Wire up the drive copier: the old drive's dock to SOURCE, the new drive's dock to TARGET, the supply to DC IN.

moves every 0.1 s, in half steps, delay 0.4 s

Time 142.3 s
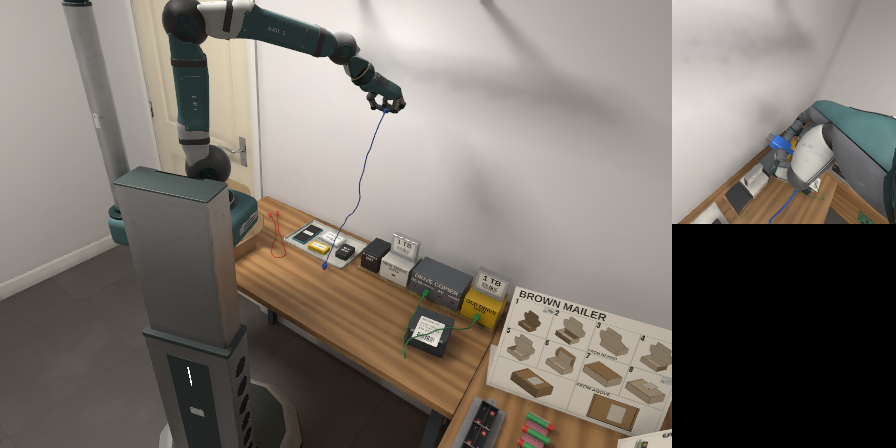C533 R542588540513588546596501472005t518533606i518561607m506545563e423532496

hold
hold
hold
hold
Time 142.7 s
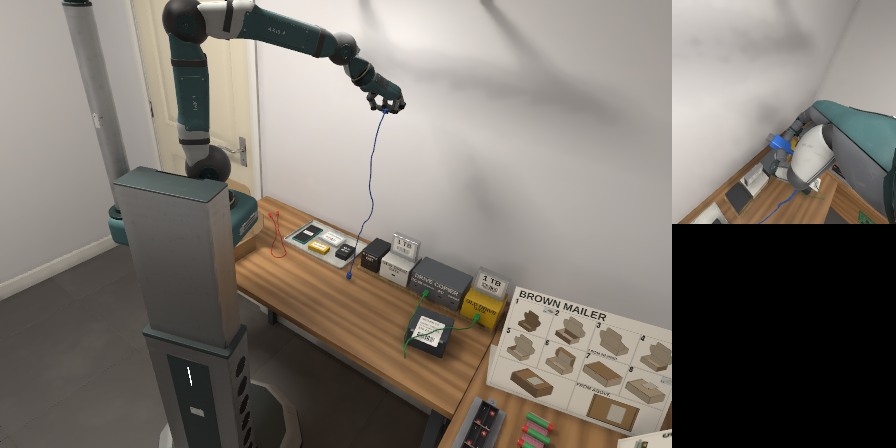C533 R542588540513588546596501472005t518533606i518561607m506545563e423532496

hold
hold
hold
hold
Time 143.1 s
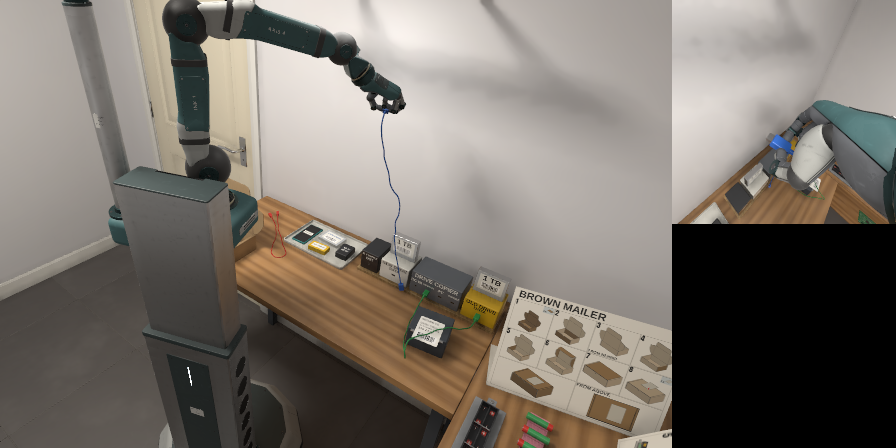C533 R542588540513588546596501472005t518533606i518561607m506546563e423532496

hold
hold
hold
hold
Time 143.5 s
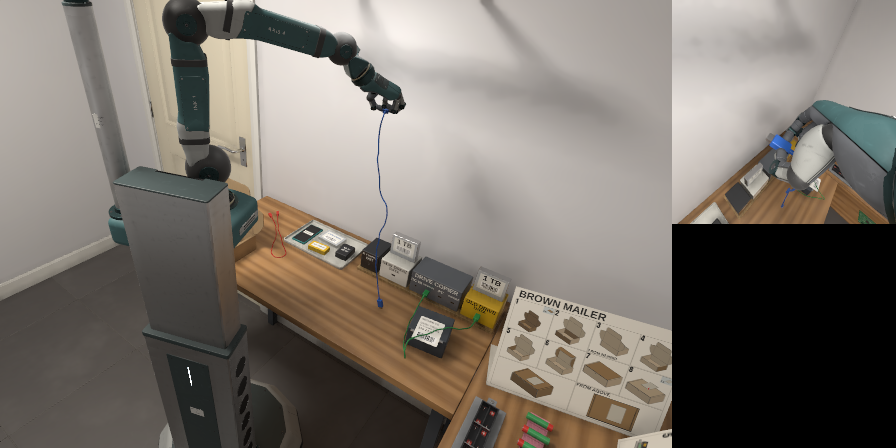C533 R542588540513588546596501472005t518533606i518561607m506546563e423532496

hold
hold
hold
hold
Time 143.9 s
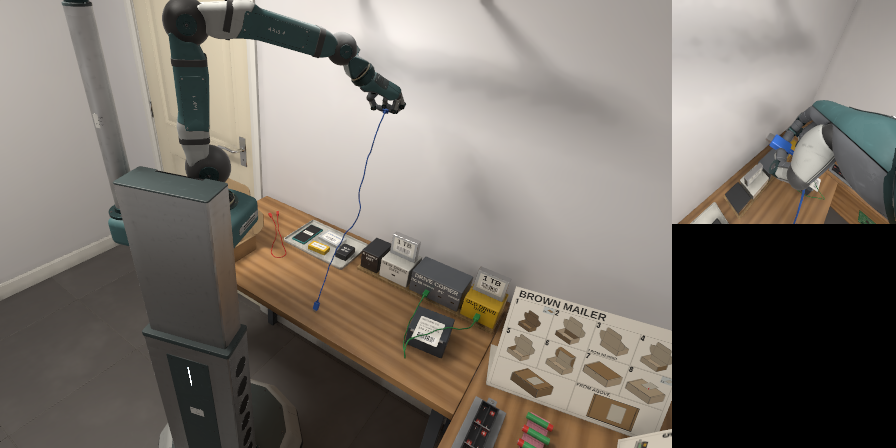C533 R542588540513588546596501472005t518533606i518561607m506545563e423532496

hold
hold
hold
hold
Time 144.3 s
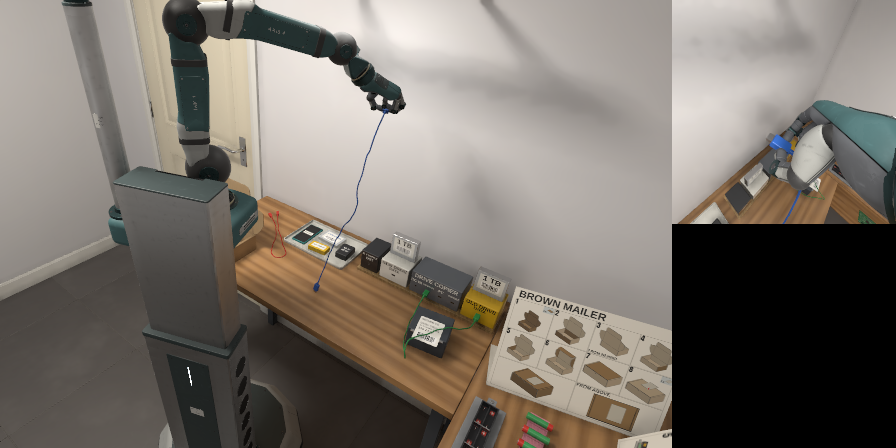C533 R542588540513588546596501472005t518533606i518561607m506545563e423532496

hold
hold
hold
hold
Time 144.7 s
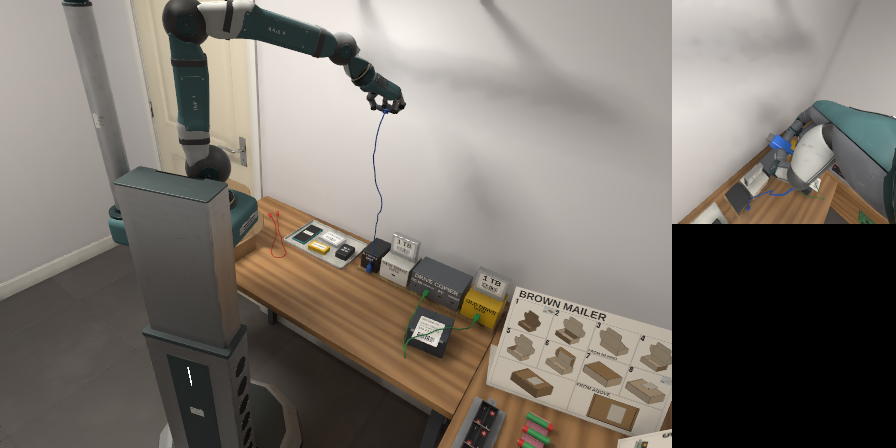C533 R542588540513588546596501472005t518533606i518561607m506546563e423532496

hold
hold
hold
hold
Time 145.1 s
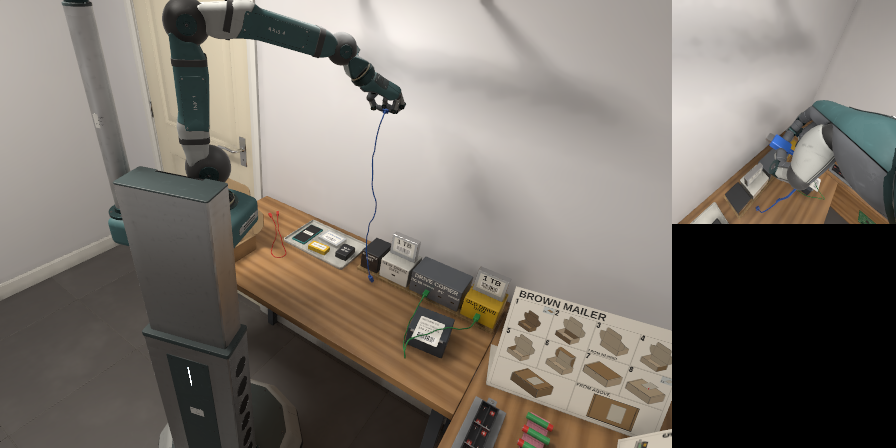C533 R542588540513588546596501472005t518533606i518561607m506545563e423532496

hold
hold
hold
hold
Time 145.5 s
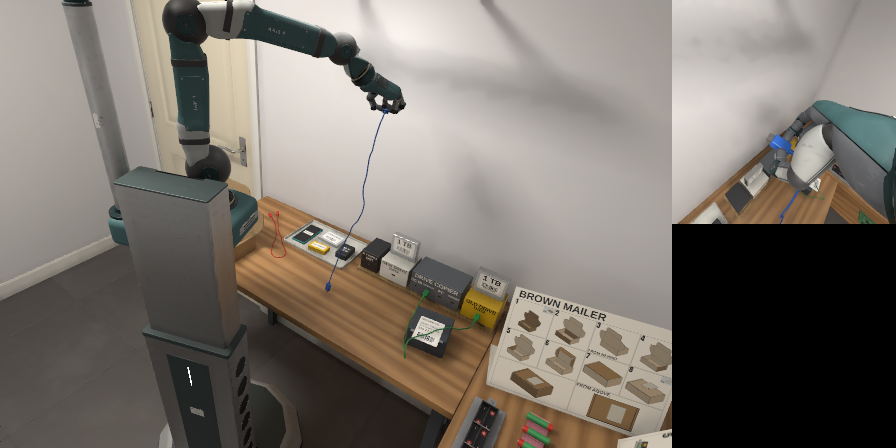C533 R542588540513588546596501472005t518533606i518561607m506546563e423532496

hold
hold
hold
hold
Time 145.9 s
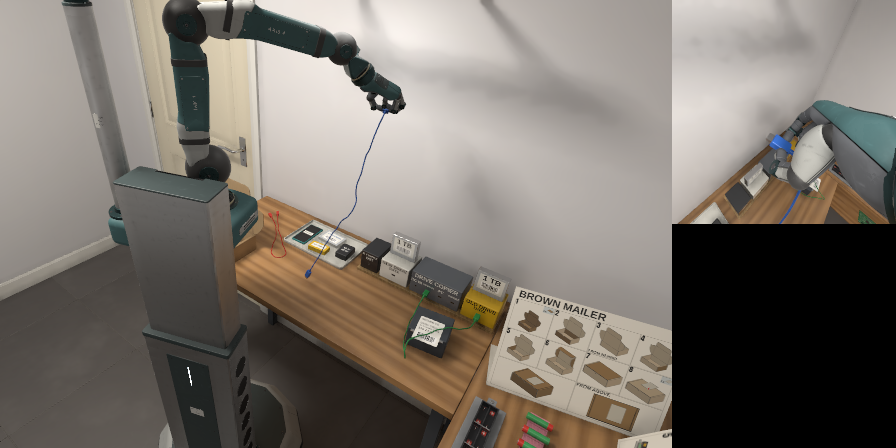C533 R542588540513588546596501472005t518533606i518561607m506546563e423532496

hold
hold
hold
hold
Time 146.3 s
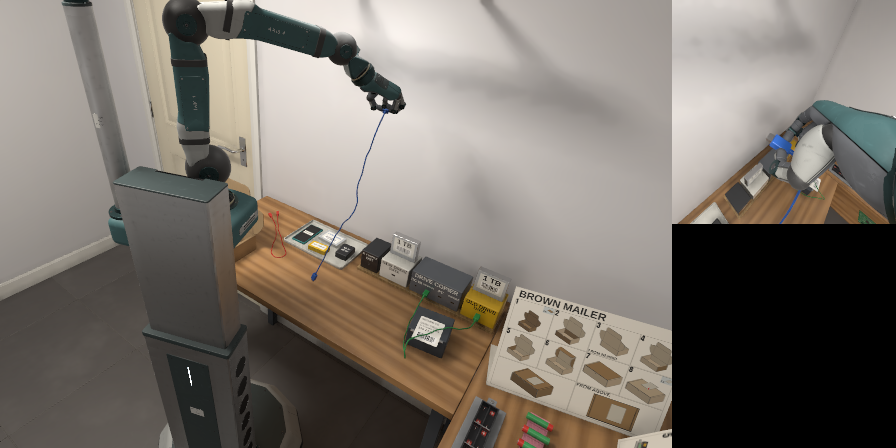C533 R542588540513588546596501472005t518533606i518561607m506546563e423532496

hold
hold
hold
hold
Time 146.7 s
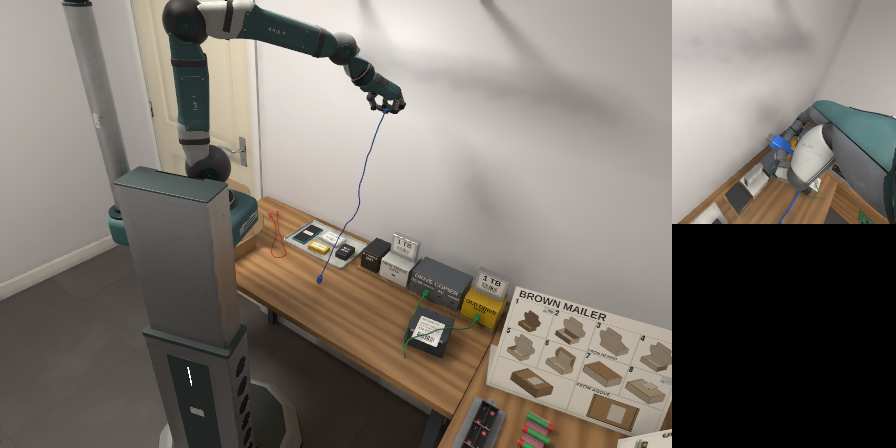C533 R542588540513588546596501472005t518533606i518561607m506546563e423532496

hold
hold
hold
hold
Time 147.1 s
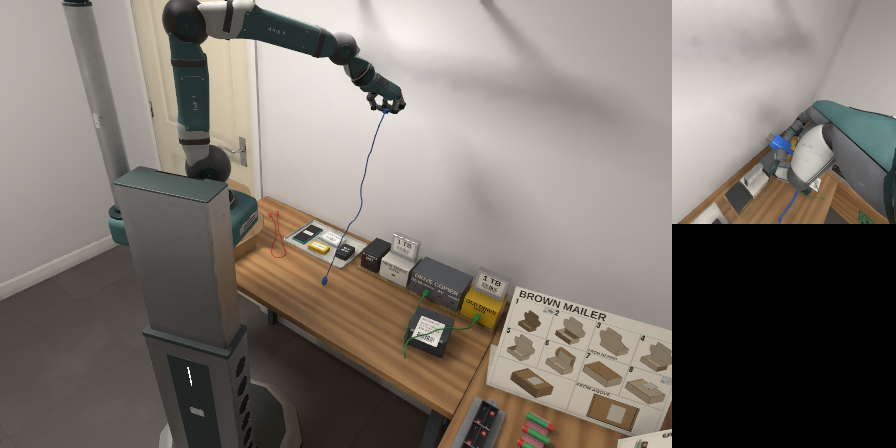C533 R542588540513588546596501472005t518533606i518561607m506545563e423532496

hold
hold
hold
hold
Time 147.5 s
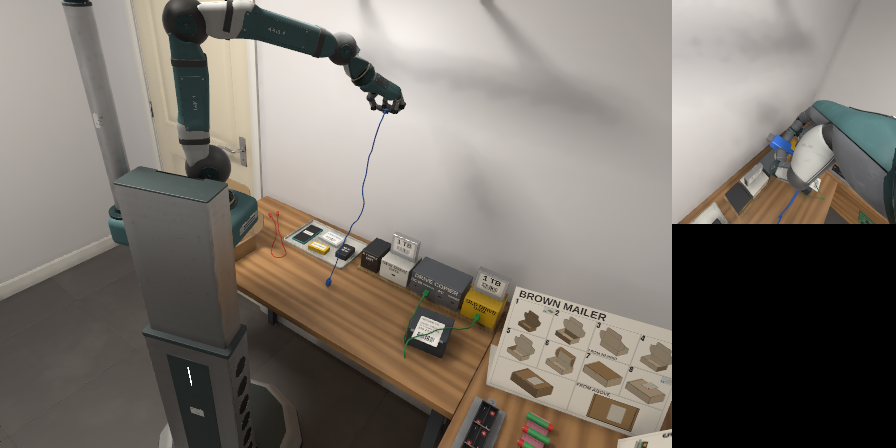C533 R542588540513588546596501472005t518533606i518561607m506546563e423532496

hold
hold
hold
hold
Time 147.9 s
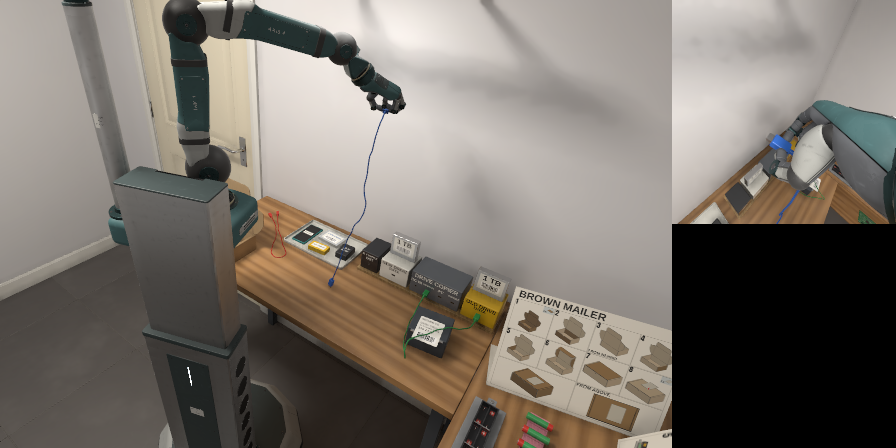C533 R542588540513588546596501472005t518533606i518561607m506545563e423532496

R502506499
R500512500
R500514500
R500514500
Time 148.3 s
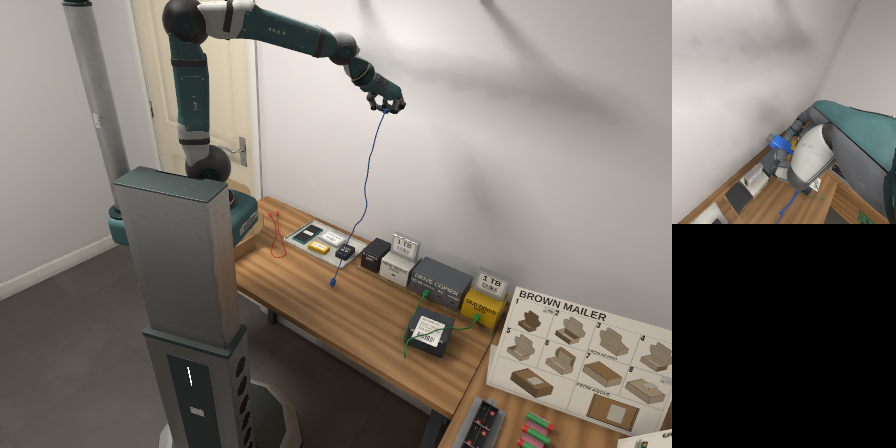C533 R542588540513588546596501472005t518533606i518561607m506546563e423532496

R499514498
R499514498
R500516497
R501518494
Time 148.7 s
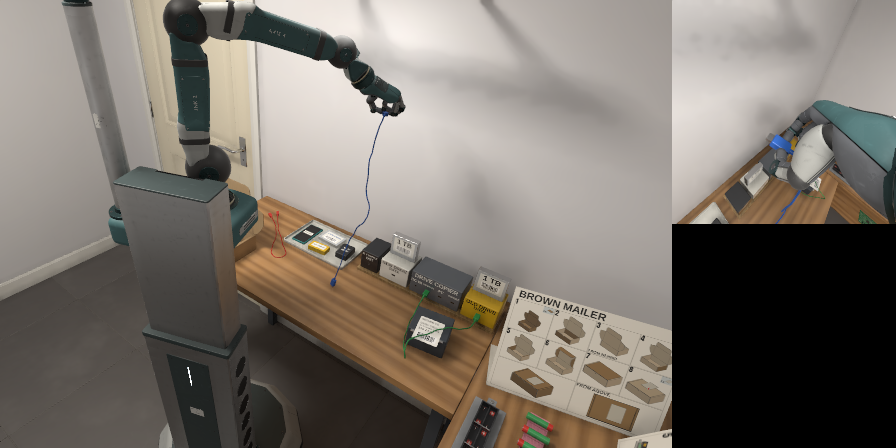C533 R542590540513588546596501472005t518533606i518561607m506545563e423532496

R498524487500502500500
R495532476500506500500
R493538463500508500500
R492544451500510500500
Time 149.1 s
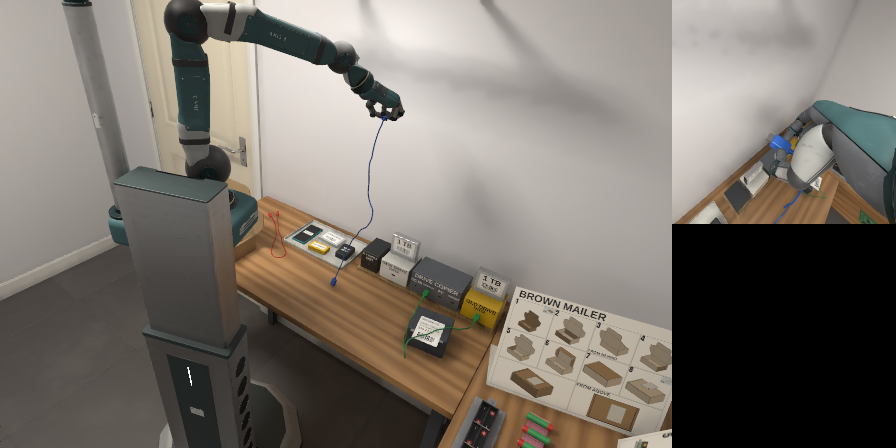C533 R542594539513588546596501472005t518533606i518561607m506545563e424532496

R491546447500512500500
R490548445500512500500
R492548444498512501500t501506497i501495498
R492550444498512501500t501505498i501496498
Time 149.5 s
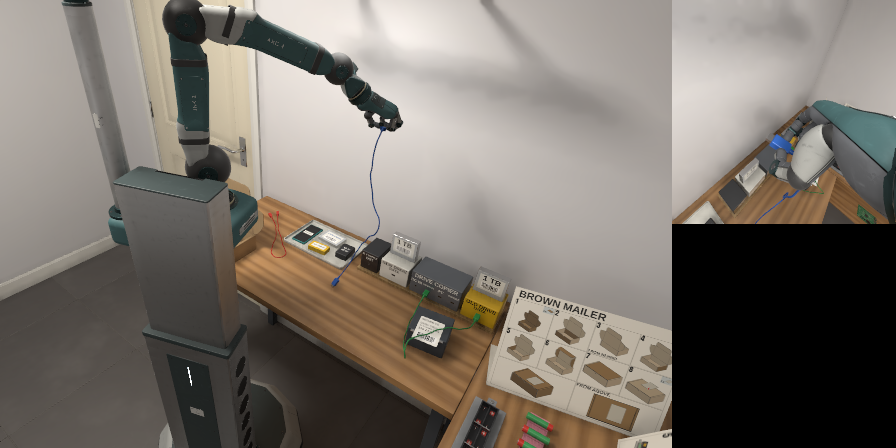C533 R541601534515588545595501468005t518533606i518561607m506546563e423532496

R495552442500514500500t501506497i501495497
R497556441500514500500t501507497i501494497
R497560438500514500500t501506497i501495498
R500566436500516500500t501507496i501494497
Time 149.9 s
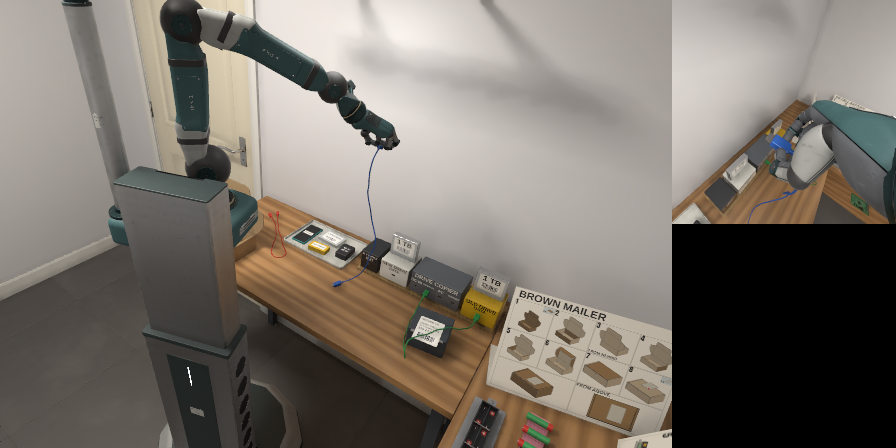C533 R540610523518588544592501460005t518533606i518561607m506546563e422532496

R504572430500516500500t500509496i501493497
R506578427498518501500i501492496
R505582425498518501500t501510495i502491495
R506584427499518498500
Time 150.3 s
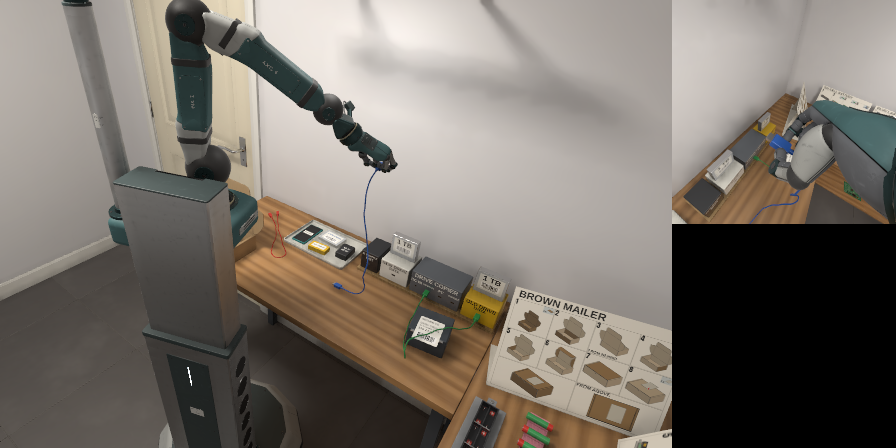C533 R539622512523588542587501451005t518533606i518561607m506546563e424532496

R510588431499516498500
R517590441499514498500
R525596452498510501500
R531600465498506501500
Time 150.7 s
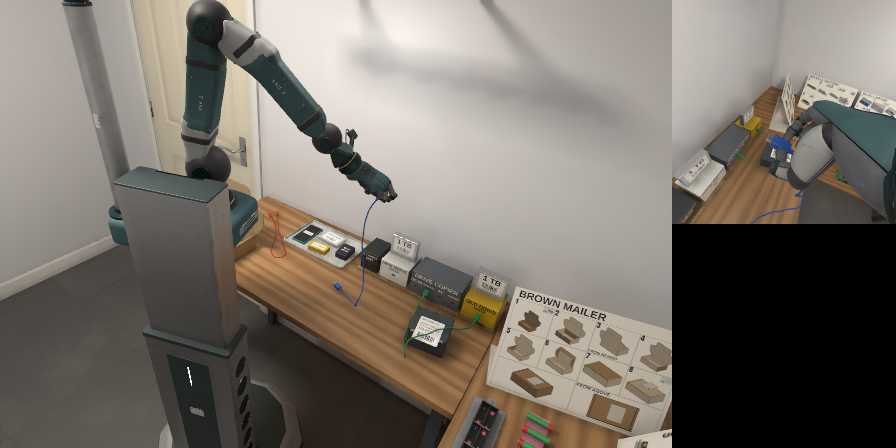C533 R540638498527588539581501441005t518533606i518561607m506546563e435532496

R536600479
R540600491
R543600498499498498500
R545600504
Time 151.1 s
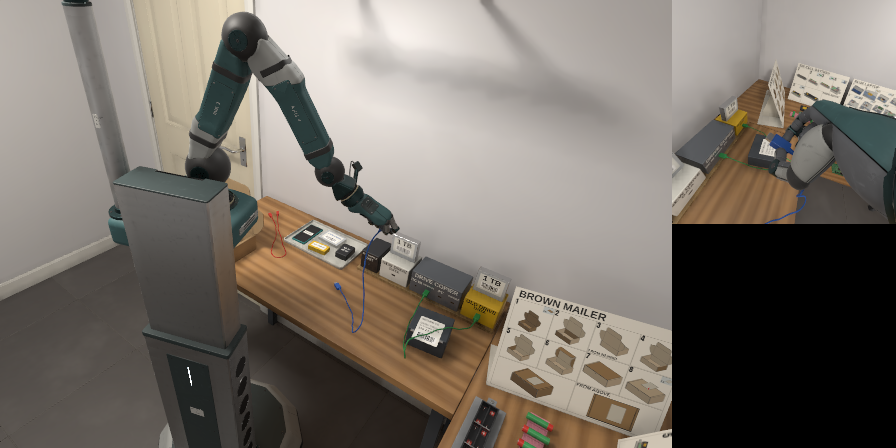C533 R545657488530588537576501435005t518533606i519561607m506545563e454537492

R545598512500496500500
R547594520500494500500
R547592530499492498500
R546590536499492498500
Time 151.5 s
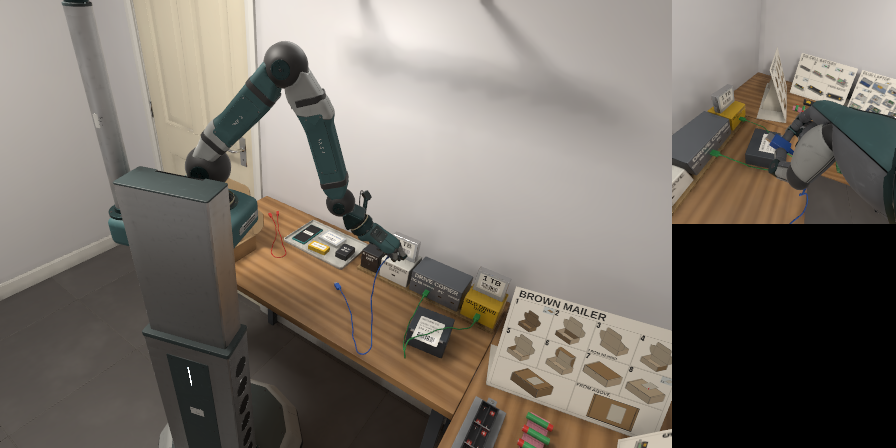C533 R553678486530588536576501435005t518533606i519561607m506546563e477550489

R546590540499492498500
R545584542500492500500
R536568536500492500500
R525546524
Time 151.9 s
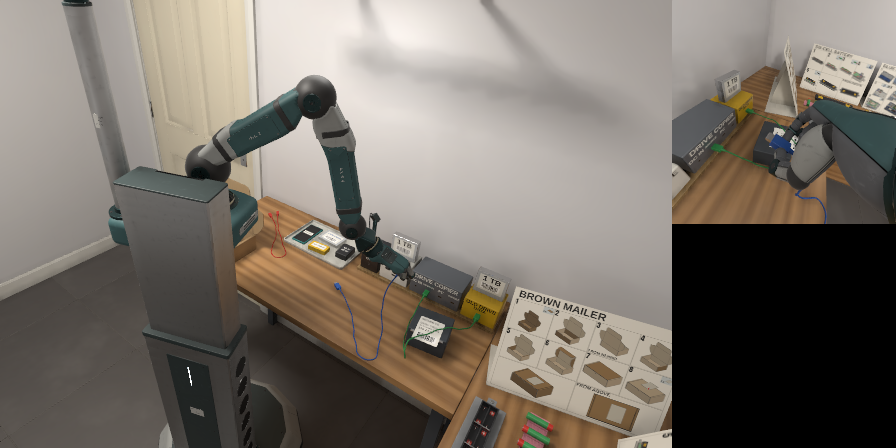C533 R562697491528588538579501438005t518533606i519561607m506545563e493566489

R515524514
R507512507t501509496i501492496
Rt500506498i500495498
R501500502499500498500t500504498i500496498
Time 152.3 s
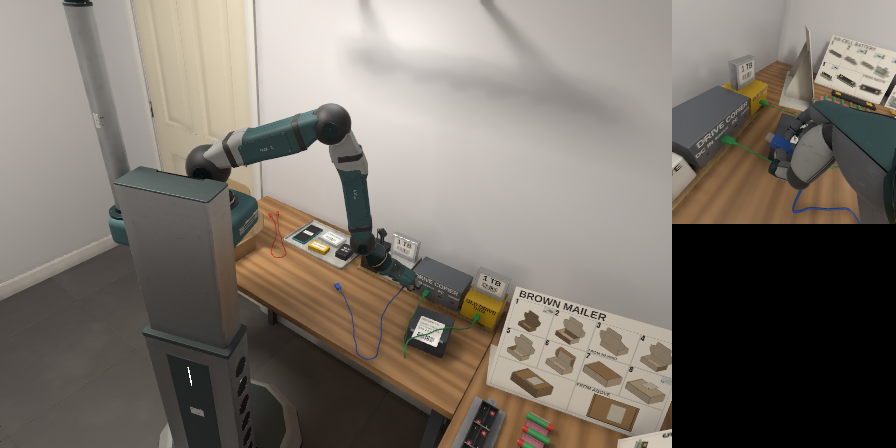C533 R569712498526588539582501442005t518533606i519561607m506546563e503583493

hold
hold
R502540520491486504500
R505580541481472508500
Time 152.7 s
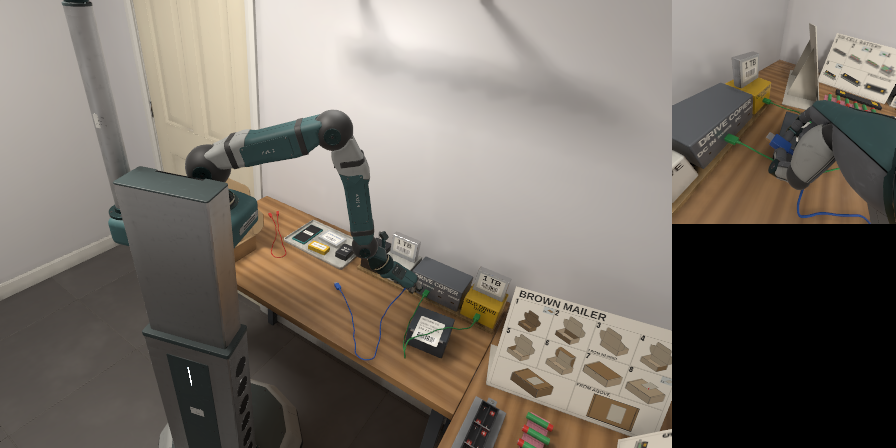C533 R571715500526588540582501443005t518533606i518561607m506546563e505587494

R505602551475464510500t500505498
R505600548475464510500t500506497i501495497
R502600543479468508500t500508497i501494497
R500598534485474506500t501509496i502493496
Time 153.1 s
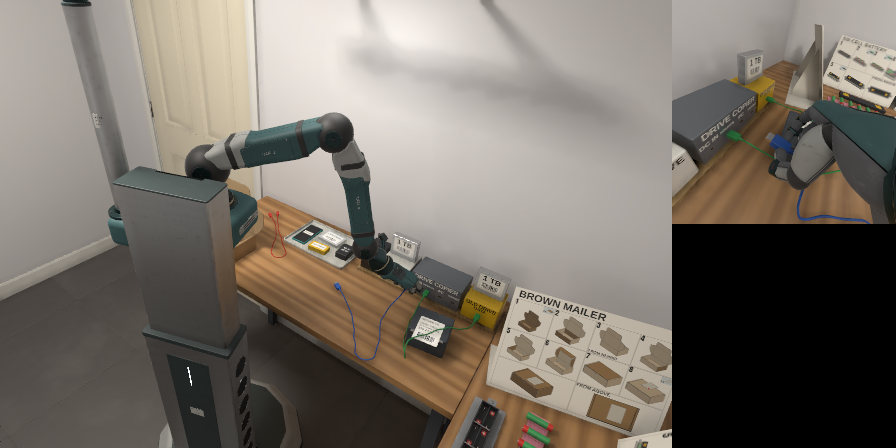C533 R572717501525589539584500446005t518533606i518561607m506545563e506589494

R500574520491486504500t501510496i502491496
R500546507t501511495i502490495
R500522500
R500512500t501507497i501493497
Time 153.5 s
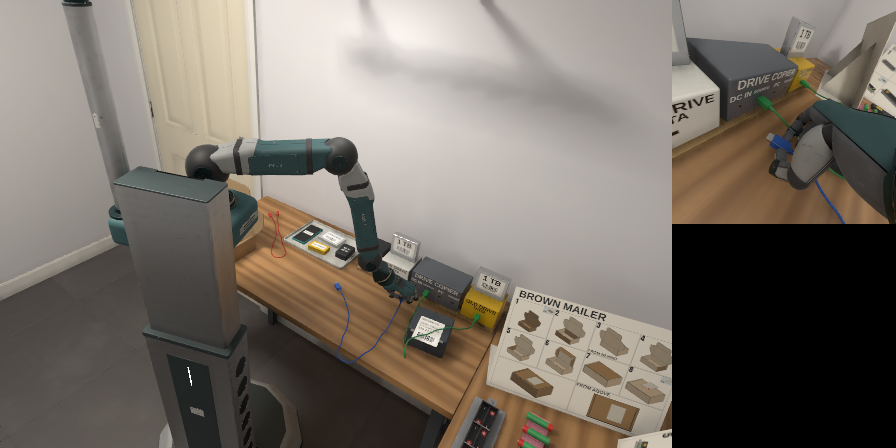C533 R572741511508596526596500471005t518533606i518561607m506546563e510606500

R500506500t500502499i500498499
R500504500502504499500t500499500i500501500
R505504496515518494500t500498500i500502500
R511504495529536489500
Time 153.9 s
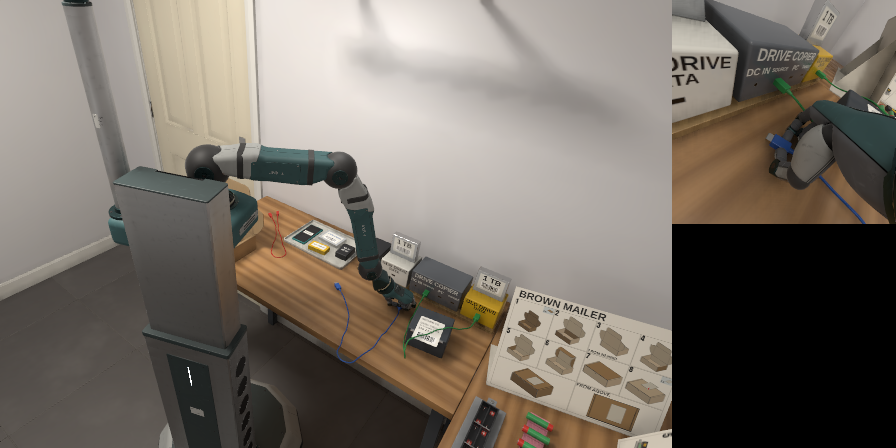C533 R572750513506597524597500474005t518533606i519561607m506545563e510617502

R514504492537542483500
R516504491538540480500
R510504493533532481500
R505504496525524484500t499504501i499496501m500498511
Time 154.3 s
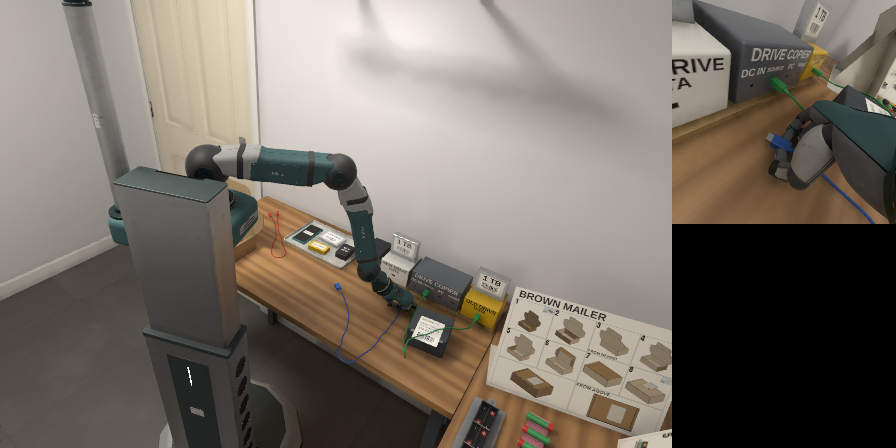C533 R573751513511595530594500467007t518532606i519563607m506545563e510618502

Rt500506498i500495498m500498510
R500504497505504496500t501512495i501490495m500499505
R499504498502502499500t502516492i503486492m500500497
Rt501515493i502487493m500500497
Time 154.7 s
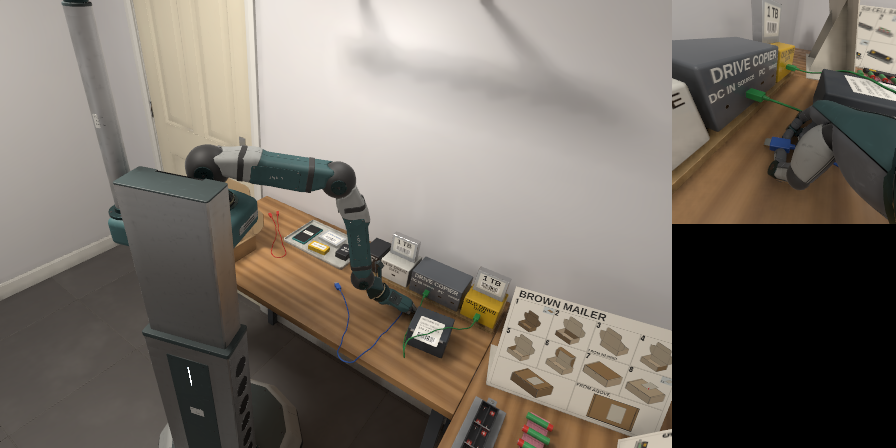C533 R576751512531583546583500444007t518531606i519563607m506545563e510624500

Rt500514493m500500497
R500500500t500513493m500500497
R499496498i502488494m500500497
R498486501t500512494m500500497
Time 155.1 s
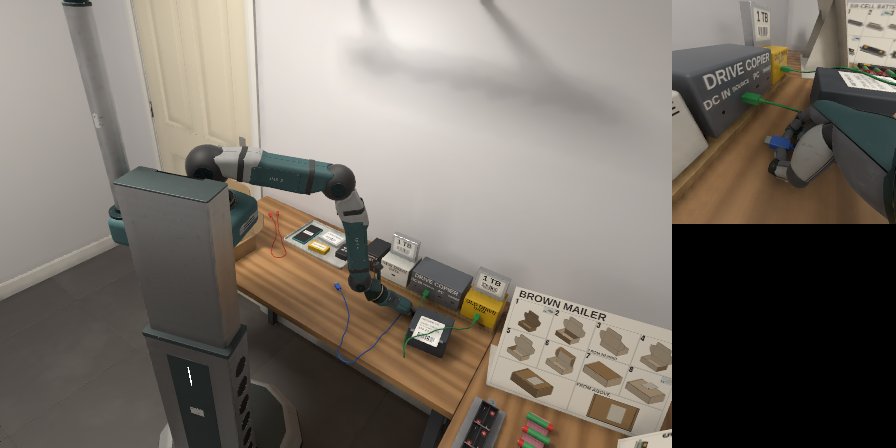C533 R576750512535580548581500441004t519534606i519561607m506543570e510625500

R496474508500498500500t500510495i502490495
R494466516t500506497i501493497m500501498
R490460524500496500500t500504498i501495498
R488456528500494500500
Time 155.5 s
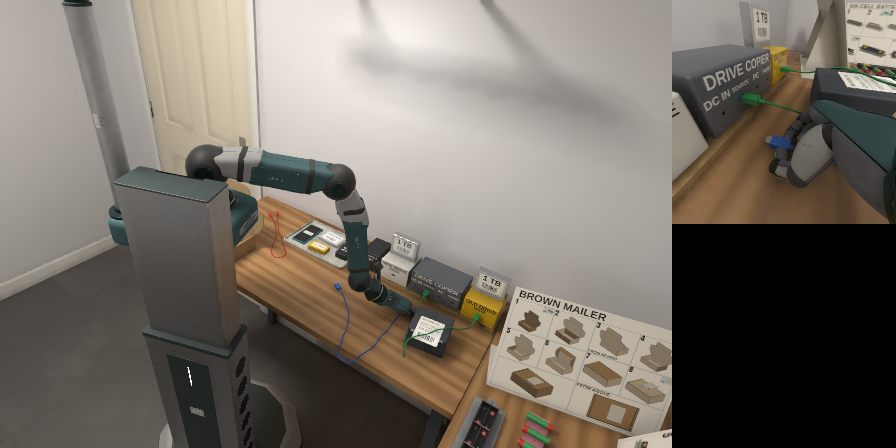C533 R576750512535580548581500441003t519534606i518562608m506543566e510625500

R488464528m500501499
R491476521500496500500
R495488511
hold
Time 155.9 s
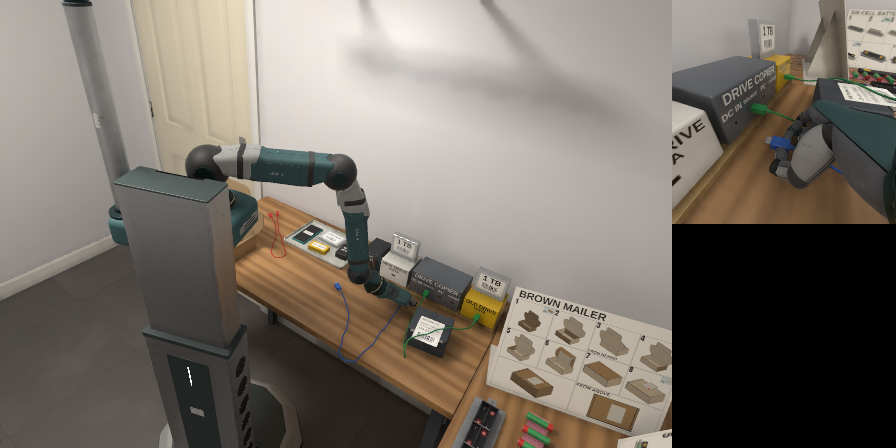C533 R575744515535580549582500443004t518534606i518562608m506544563e510619502

R500500503
Rt500504498
hold
hold
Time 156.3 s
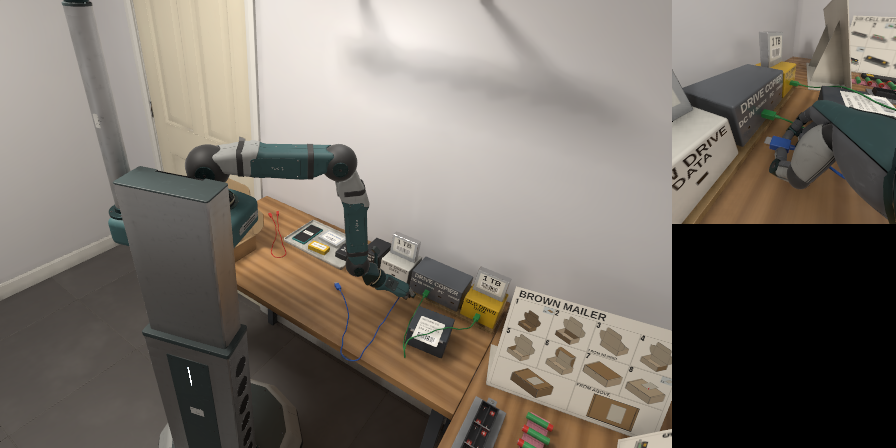C533 R573738519533580550584500445004t518534606i518562608m506545563e510613504

R520486510500498503500
R539474516499498506500
R557474503
R564486483500504503500
R569494465498506501500
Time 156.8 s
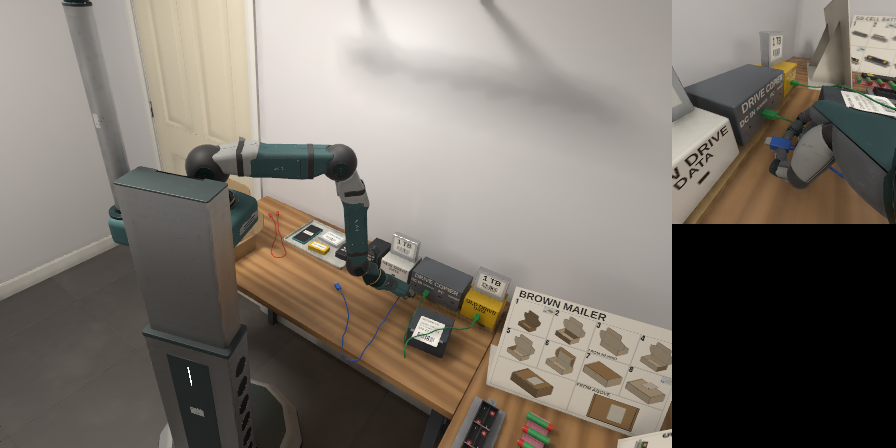C533 R573738519533580550584500445004t518534606i518562608m506545563e510613504

R568498458500508500500t501505497
R568502454500508500500t500506497i501494497
R569502452500508500500t500507496i501493496
R568504451500508500500t501508496i502492496
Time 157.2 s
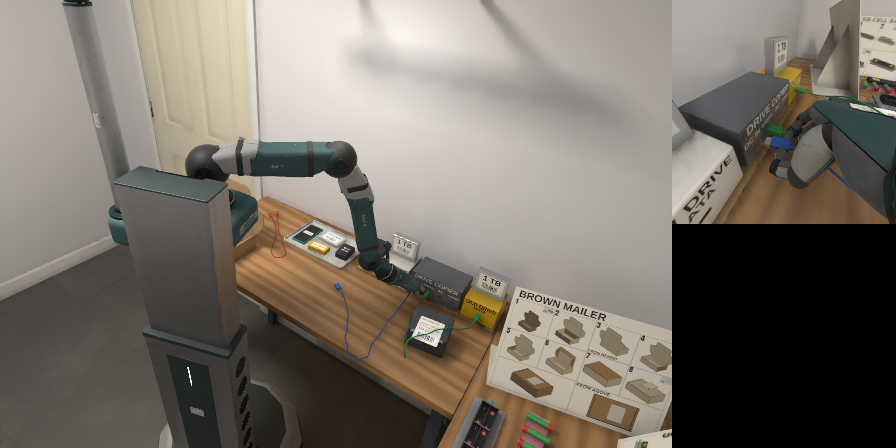C533 R581734520531581550584502446004t518534606i518562608m506545563e510611504

R564508456499508498500t501509496i502491496
R555522463t501510495i502490495
R541532471499504498500
R523530481
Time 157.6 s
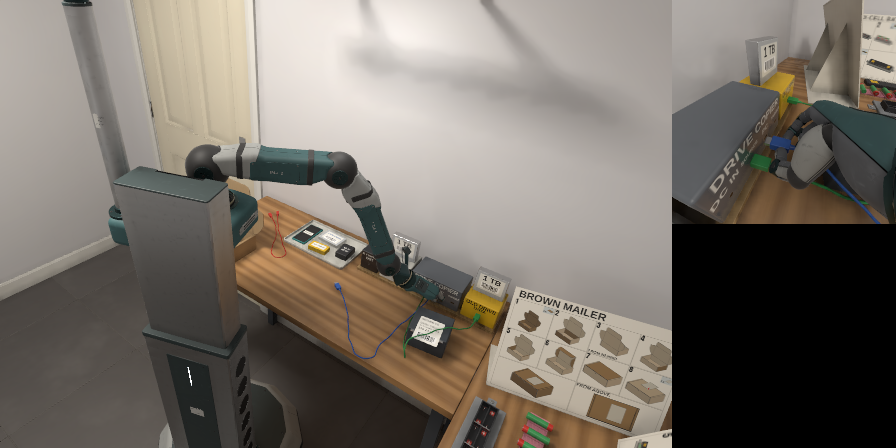C533 R598735511533581548580502441004t518534606i518562608m506545563e511617499

R513518488
R507508493t500508496i501492496
Rt500505498i501495498
R500502497t500504498i501496498
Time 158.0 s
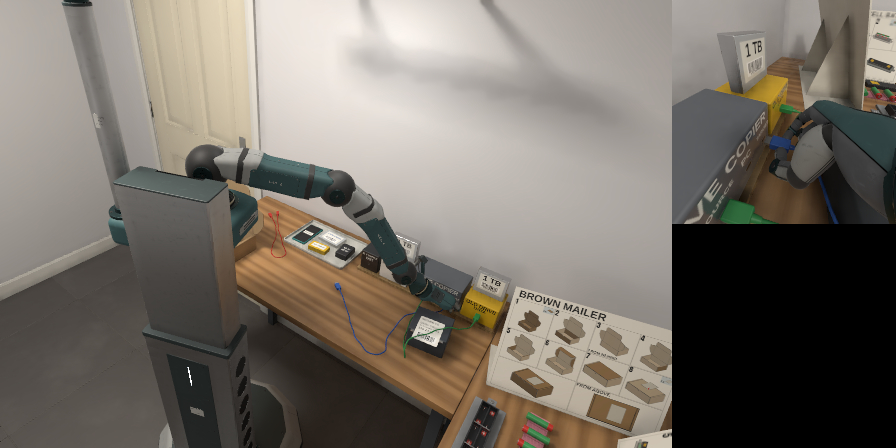C533 R609739504535581546578502438004t518534606i518561608m506545563e510630496

hold
hold
Ri500496498
hold
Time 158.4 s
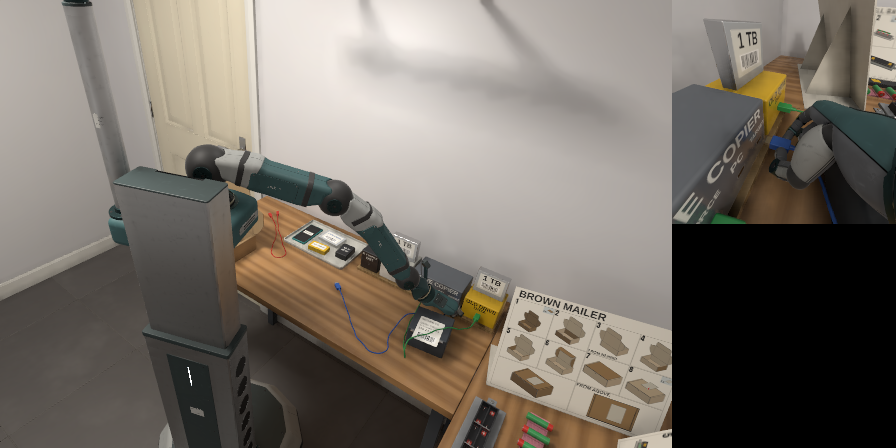C533 R611741503536581546578502437004t518534606i518561608m506545563e509635495

hold
hold
hold
hold
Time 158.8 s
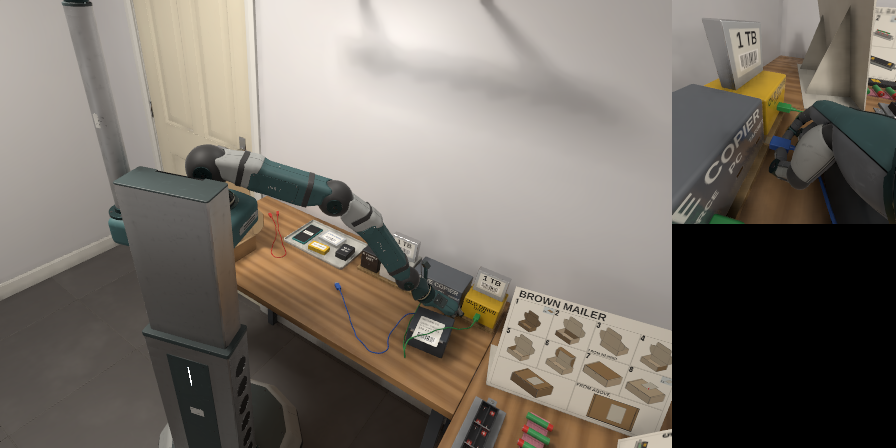C533 R611741502536581546578501437005t518534606i518561608m506545563e509635495

R502500506499498498500
R504500512498496497500
R505500514
R503500510
R503500508
R504500505
